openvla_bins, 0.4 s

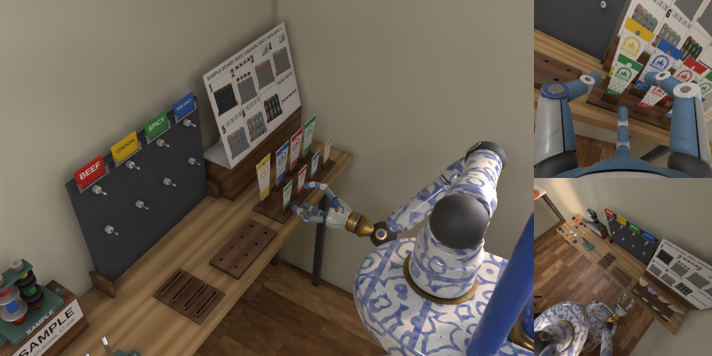R 108 66 1459, -84 -36 41, 54 -51 67, 69, tips 0 -43 147, 37 21 147, -37 21 147. Base. Camera 1088, 0 -76 -65

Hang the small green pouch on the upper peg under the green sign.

131 130 135 123 125 131 140 128 126 128 130 129 128 126 129 128 128 128 128
